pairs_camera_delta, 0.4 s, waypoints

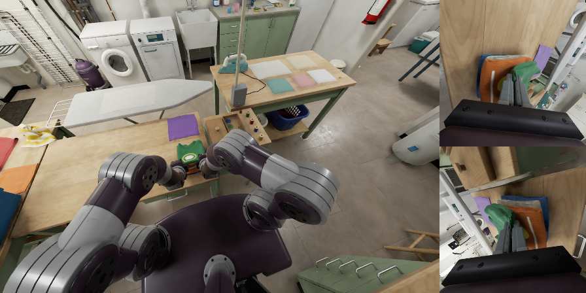R -100 69 817, -28 -14 95, 14 97 18, 7. L -209 98 797, -13 -17 98, -28 -94 -20, 7. Base. Camera 1636, 0 -55 -83

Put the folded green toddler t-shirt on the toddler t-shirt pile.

R: position x=+2 y=+16 z=+13 rotation rx=+1.5 ry=-0.2 rz=+0.7 grip=-3 | L: position x=+2 y=+17 z=+13 rotation rx=+1.0 ry=+0.0 rz=+0.0 grip=-2 | base forward=+0 left=+0 turn_left=+0.0
